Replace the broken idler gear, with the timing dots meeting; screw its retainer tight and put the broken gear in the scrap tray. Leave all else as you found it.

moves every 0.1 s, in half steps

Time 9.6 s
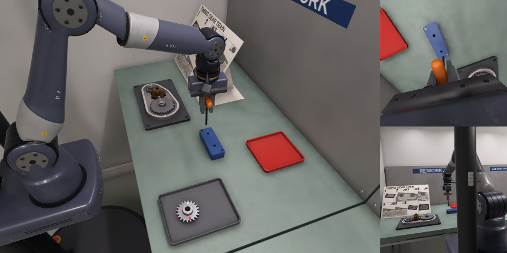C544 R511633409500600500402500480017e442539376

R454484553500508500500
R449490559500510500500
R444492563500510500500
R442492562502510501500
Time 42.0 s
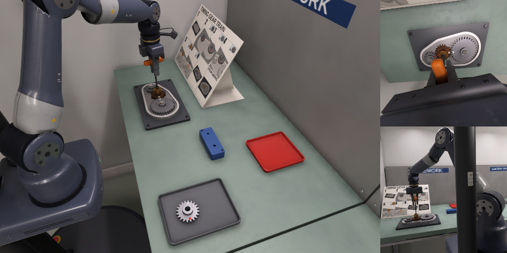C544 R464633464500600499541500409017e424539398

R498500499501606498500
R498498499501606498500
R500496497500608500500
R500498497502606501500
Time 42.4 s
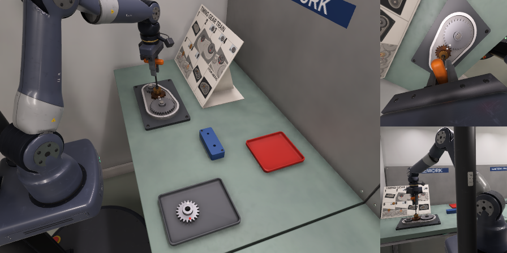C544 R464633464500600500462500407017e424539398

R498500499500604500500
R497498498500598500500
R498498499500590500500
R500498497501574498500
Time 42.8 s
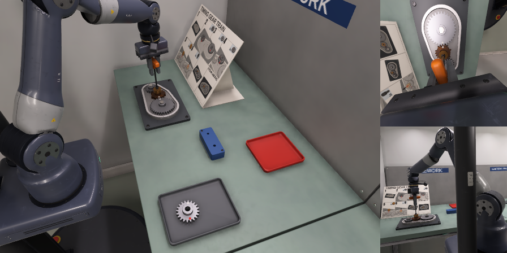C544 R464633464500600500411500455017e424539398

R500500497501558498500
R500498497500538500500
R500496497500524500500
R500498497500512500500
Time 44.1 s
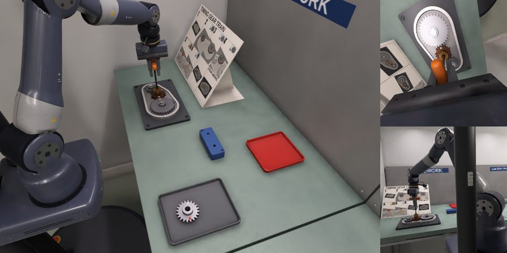C544 R464634464500600500403500477017e424540398

R500498497500468500500
R500498497500454500500
R500498497500438500500
R500498497500424500500
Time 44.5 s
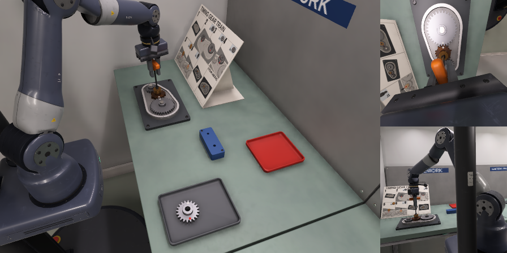C544 R464634464500600500420500440017e424540398

R500498497500412500500
R500498497500406500500
R500498497500402500500
R500498497500400500500
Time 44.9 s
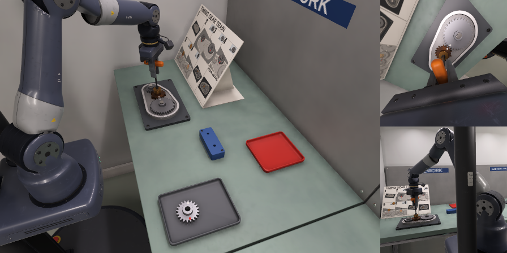C544 R464634464500600500480500402017e424540398

R500498497499402502500
R500498497499402502500
R500498497500400500500
R500498497500400500500
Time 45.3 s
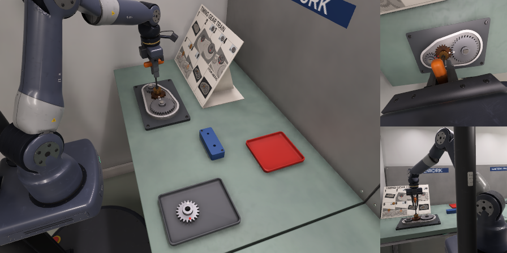C544 R464634464500600500552500415017e424540398

R500498497500400500500
R500498497500400500500
R500498497500400500500
R500498497498400499500
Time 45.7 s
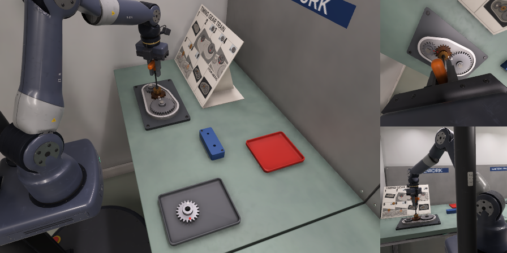C544 R464634464500600500597500475017e424540398

R500498497498400499500
R500498497500400500500
R500498497500400500500
R500498497500402500500
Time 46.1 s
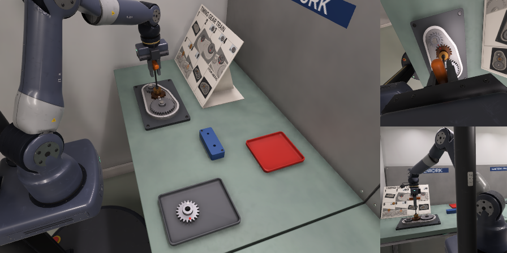C544 R464634465500600500592500540017e424540398

R500498497498400499500
R500498497498400499500
R500498497500400500500
R500498497500402500500
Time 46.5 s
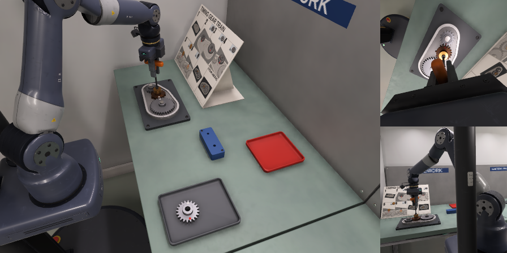C544 R464634465500600500530500595017e424540399

R500498497500402500500
R500498497500402500500
R500498497500408500500
R498498496500414500500
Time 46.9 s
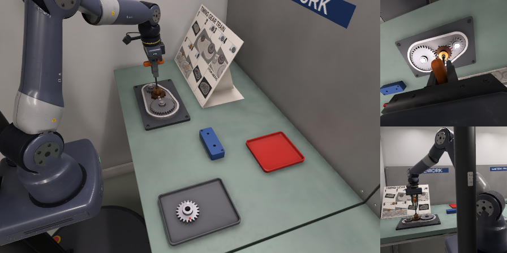C544 R464634465500600500467500594017e424540399

R500498497500430500500
R500498497500446500500
R500498497500464500500
R500498497500478500500
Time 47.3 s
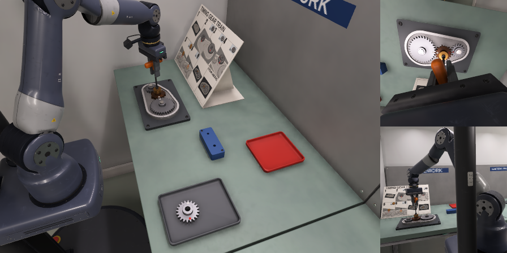C544 R464634464500600500430500571017e424540399

hold
hold
hold
R500496497
R500492497498502499500
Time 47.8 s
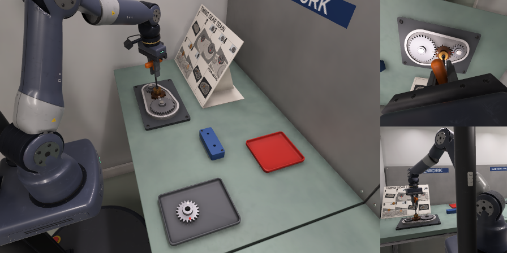C544 R464634464499600500428500570017e424540399

R500488497500504497500
R500486497501506498500
R500492497500510500500
R500496497500518500500
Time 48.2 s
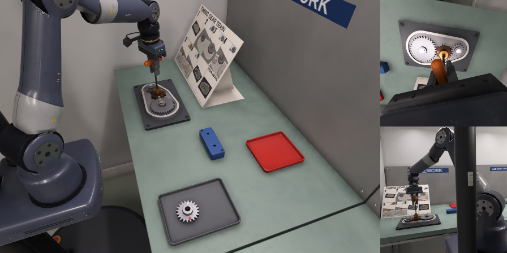C544 R464632464500600500433500574017e424539398

R500498497500532500500
R500498497500548500500
R500498500500568500500
R500498500500584500500
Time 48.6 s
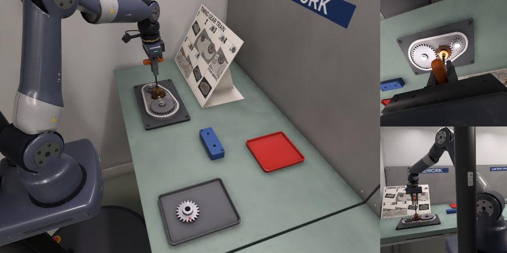C544 R464632464500600500462500593017e424539398

R500500497500594500500
R500498497500602500500
R500498497501606498500
R500498497501606498500
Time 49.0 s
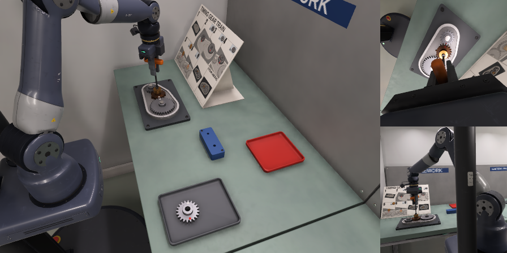C544 R464632464500600500546500589017e424539398

R500498497500606500500
R500498497500606500500
R500498497500606500500
R500498497502604501500
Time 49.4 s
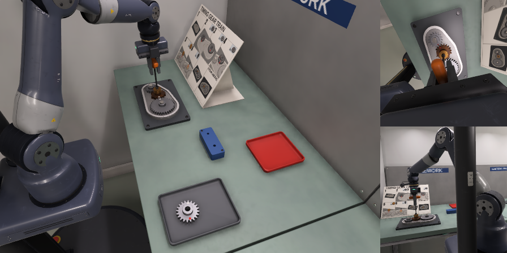C544 R464632464500600500596500528017e424539398

R500500497502604501500
R500500497500608500500
R500498497500608500500
R498498499500606500500
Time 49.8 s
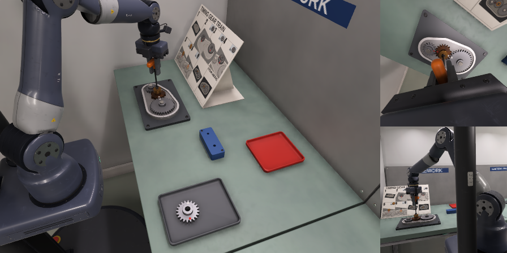C544 R464632464500600500586500449017e424539398

R500498497500606500500
R500498497500604500500
R500498497500606500500
R497498498500608500500
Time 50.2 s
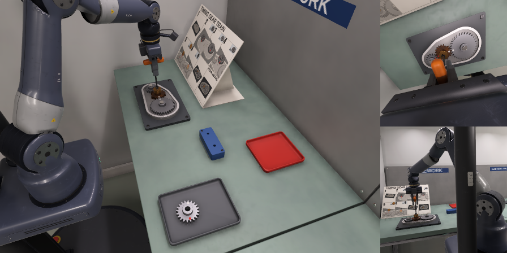C544 R464632464500600500522500403017e424539398

R498498499500608500500
R500498497500606500500
R500498497500606500500
R500498497501606498500
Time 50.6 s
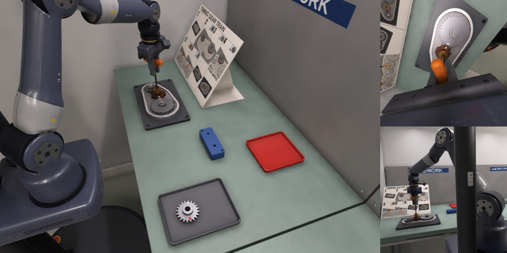C544 R464632464500600500445500417017e424539398

R498498499501598498500
R498498499500588500500
R500498497500574500500
R500500497500560500500
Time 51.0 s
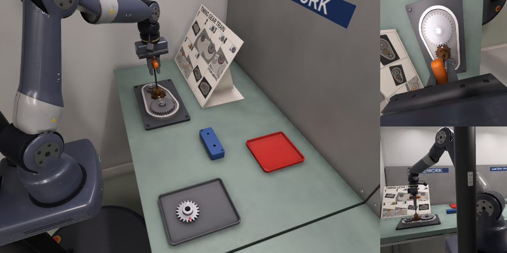C544 R464632464500600500406500465017e424539398

R500498497500540500500
R500498497500524500500
hold
R500498497500502500500
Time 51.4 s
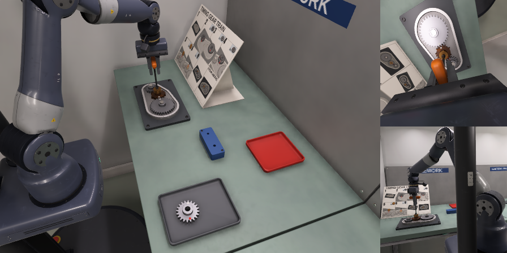C544 R464632464500600500402500480017e424539398

hold
hold
R498502499
R498506499
R500508497
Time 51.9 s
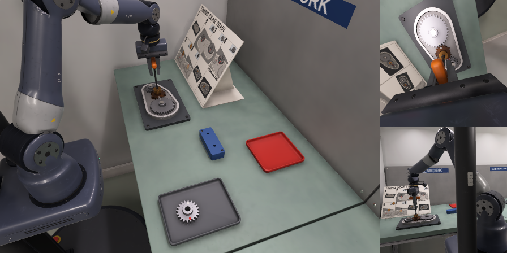C544 R464633464500600500402500480017e424540398

R500506497
R500504497500494500500
R500500497500484500500
R500498497500470500500
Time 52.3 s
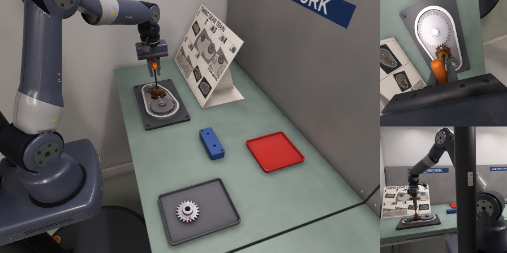C544 R464634464500600500404500472017e424540398

R500498497500454500500
R500498497500438500500
R500498497500424500500
R500498497500412500500
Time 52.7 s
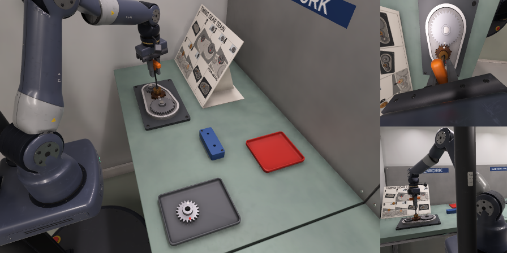C544 R464634464500600500431500428017e424540398

R500498497500404500500
R500498497500402500500
R500498497500402500500
R500498497500400500500
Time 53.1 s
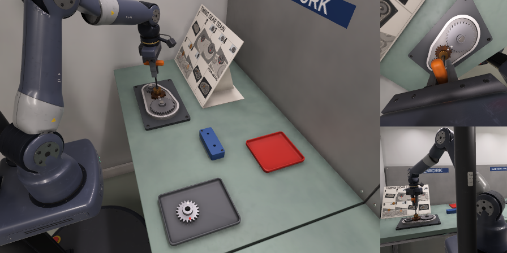C544 R464634464500600500489500401017e424540398

R500498497500400500500
R500498497500400500500
R501498498500402500500
R501498498498400499500
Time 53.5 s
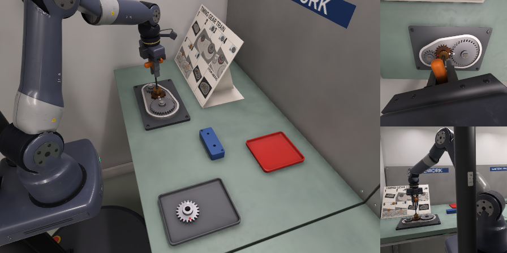C544 R464634464500600500560500420017e424540398

R501498498498398499500
R500498497500400500500
R500498497500402500500
R500498497500400500500
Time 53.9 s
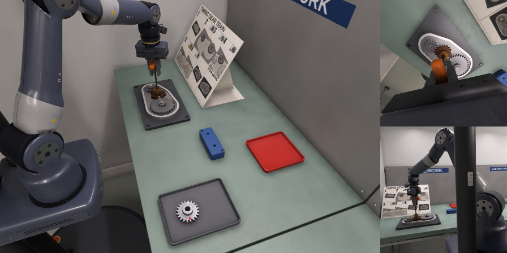C544 R464634464500600500600500494017e424540398

R500498497500402500500
R500498497500402500500
R500498497498400499500
R500498497498400499500
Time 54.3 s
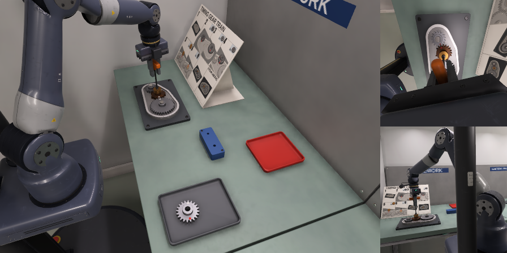C544 R464634465500600500577500564017e424540399

R500498497500400500500
R500498497500400500500
R500498497500400500500
R500498497500400500500
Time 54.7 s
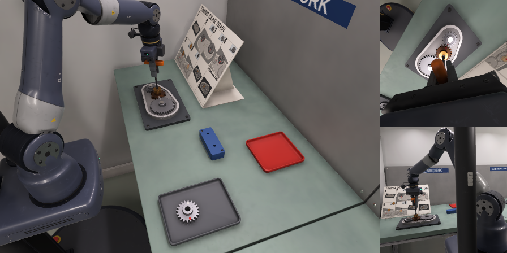C544 R464634465500600500512500599017e424540399

R500498497500402500500
R500498497500408500500
R500498497500416500500
R500498497501430498500
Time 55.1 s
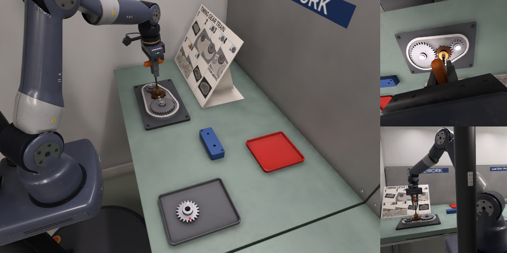C544 R464634465500600500448500585017e424540399

R500498497501444498500
R500498497500462500500
R500498497500478500500
R500498497500490500500
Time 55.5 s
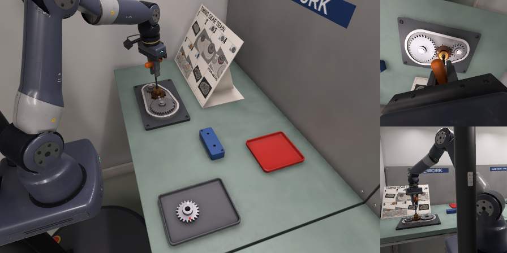C544 R464634464500600500428500569017e424540398

hold
hold
R500496497
R500494497
R500490497
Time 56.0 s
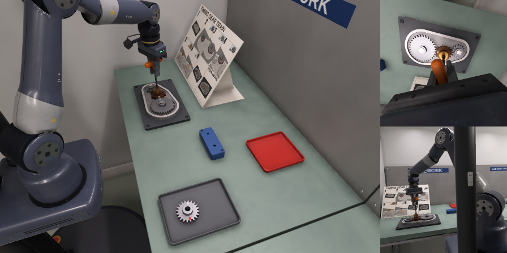C544 R464634464500600500428500569017e424540398

R500486497
R500484497
R498484499
R498486499
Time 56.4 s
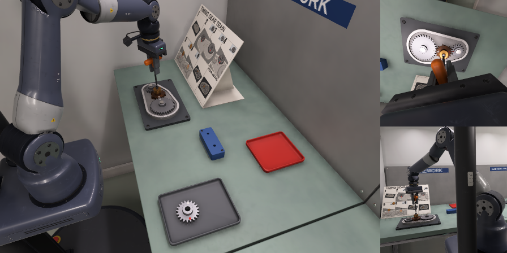C544 R464631464500600500428500569017e424539397

R500488497
hold
hold
hold
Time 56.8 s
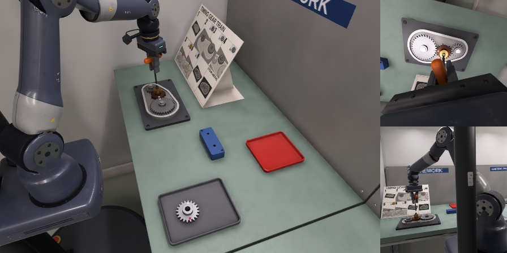C544 R464629464500600500428500569017e423539397

R502498497500502500500
R505498494500506500500
R508500486500512500500
R511500481500516500500
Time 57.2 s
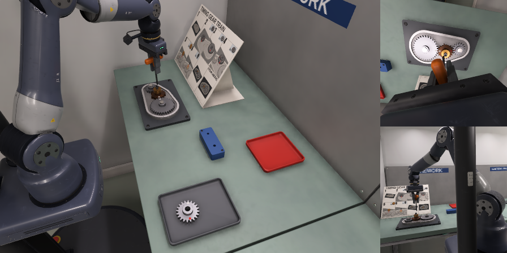C544 R465630463500600500431500572017e424539396

R518498476500522500500
R524498470500528500500
R526500467501532498500
R527500463501536498500
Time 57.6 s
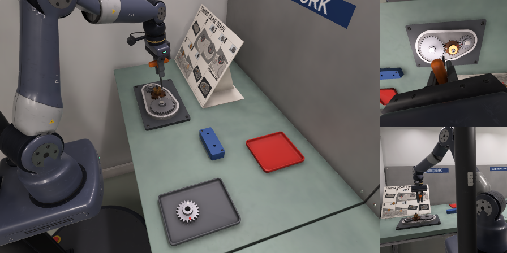C544 R470630456500600500450500587017e425538394

R527498463500536500500
R530498462500536500500
R529500464500536500500
R529500464500536500500
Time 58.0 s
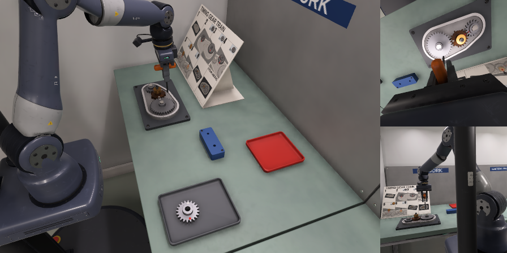C544 R477630449500600500476500597017e427537390

R530500462500536500500
R529500464500534500500
R529500464498536499500
R529500464498536499500
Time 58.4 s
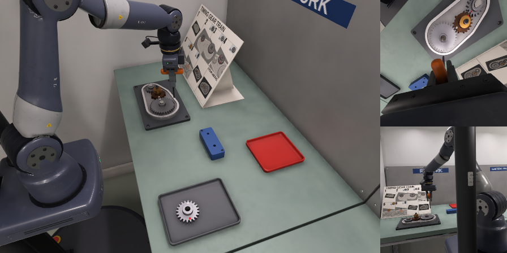C544 R484630441500600500504500600017e429536387

R529500464500536500500
R529498464500536500500
R529500464500536500500
R527500463500534500500
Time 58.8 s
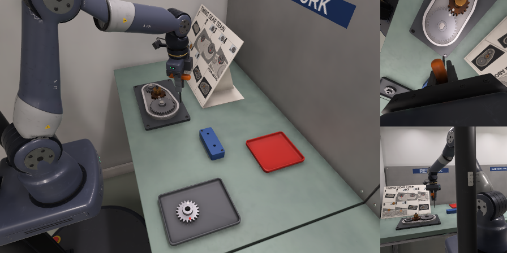C544 R490631434500600500531500595017e432536384

R527500463500534500500
R529498464500536500500
R529500464498536499500
R530500462498536499500
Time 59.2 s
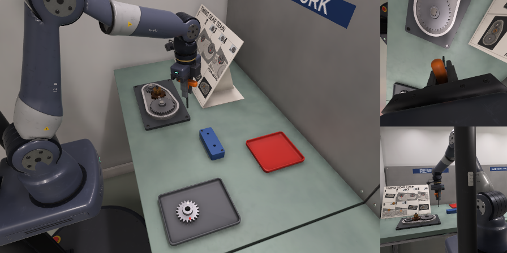C544 R497631426500600499555501583017e434536382

R530500462501536498500
R529500464501536498500
R526498464500536500500
R527498463500536500500
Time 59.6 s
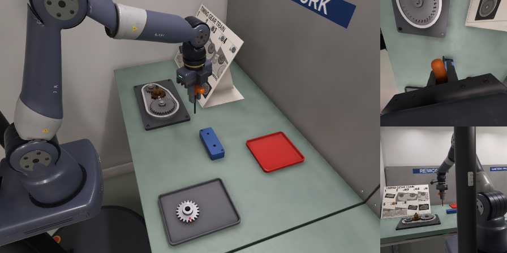C544 R503631419500600500576500565017e437537379

R527500463500534500500
R527502463500536500500
R529502464500536500500
R529502467498534499500
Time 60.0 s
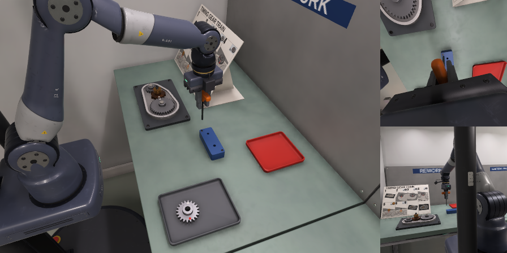C544 R510632411500600500591500542017e440538377

R526514467498534499500
R521528471500530500500
R511536481500520500500
R503538492500510500500
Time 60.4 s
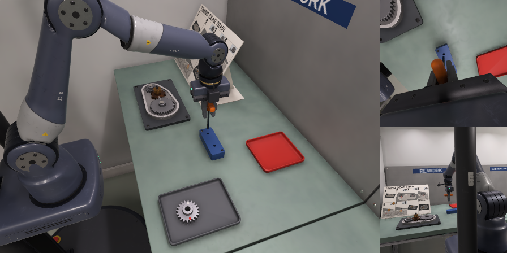C544 R514638406500600499597500524017e445540376

R500530497501504498500
R500520497
R498508499
R498502499
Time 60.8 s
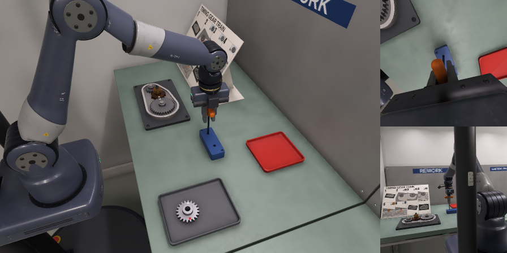C544 R514642406500600500597500523017e446541377

R498500499
hold
hold
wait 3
R497498500500502500500
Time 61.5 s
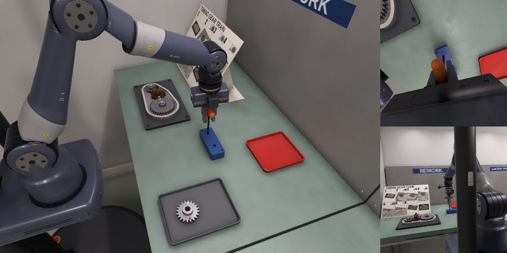C544 R514643406500600500597500523017e446541377

hold
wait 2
R500500497
R500502497
R500508497
